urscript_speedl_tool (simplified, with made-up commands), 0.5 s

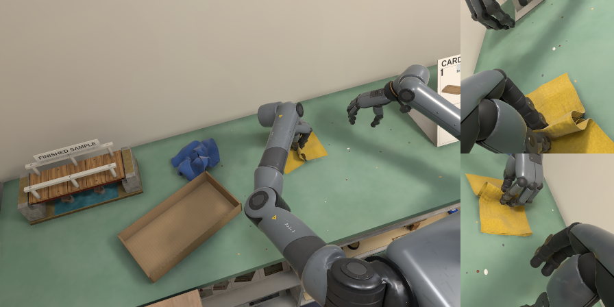R 392 932 880, 0 100 0, -93 0 38, 50, tips 17 14 124, 27 80 125, 6 80 125, -16 80 121. L 174 1001 842, 1 100 0, -89 1 -46, 0, tips 16 -35 124, 24 -49 124, 6 -50 125, -13 -48 121. Camera 1027, -5 77 63, 100 7 0

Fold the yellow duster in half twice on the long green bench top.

right: speedl(in_tool([0.000, 0.000, 0.000, 0.00, 0.00, 0.00]), a=5)
right: rq_move(123)
right: set_thumb([0.000, 0.000, 0.000])
right: set_index([0.000, 0.000, 0.000])
right: set_middle([0.000, 0.000, 0.000])
right: set_ring([0.000, 0.000, 0.000])
left: speedl(in_tool([0.002, -0.002, -0.082, -0.02, 0.00, 0.00]), a=5)
left: rq_move(255)
left: set_thumb([0.000, 0.000, 0.000])
left: set_index([0.000, 0.000, 0.000])
left: set_middle([0.000, 0.000, 0.000])
left: set_ring([0.000, 0.000, 0.000])
